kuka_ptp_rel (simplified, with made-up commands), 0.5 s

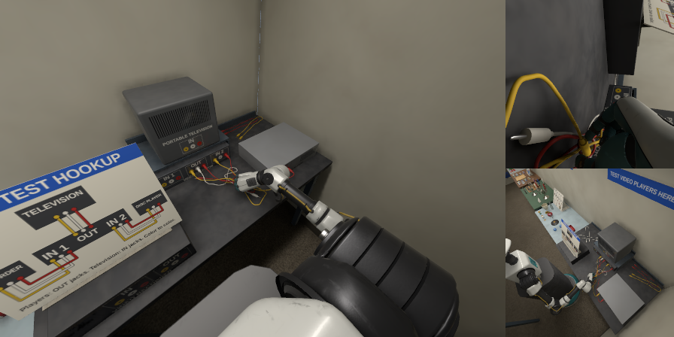R joints -3 38 105 70 -47 -100, 491 -327 33, 73 -12 -67, 16 99 0, 11, tips 15 29 125, 15 65 126, 7 44 74, -10 40 66, -21 39 59. Torso joints 366. Base. Head -38 45. Camera 67 -55 668, 53 -43 -73, -62 -79 1

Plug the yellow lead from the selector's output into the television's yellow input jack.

PTP_REL {A1 0.18, A2 -0.24, A3 -0.23, A4 -0.07, A5 -0.13, A6 -0.19}
GRIP(8.2)
SET_thumb({thumb_x -0.3, thumb_y 3.8, thumb_z 0.0})
SET_index({index_x 0.0, index_y -3.8, index_z -0.1})
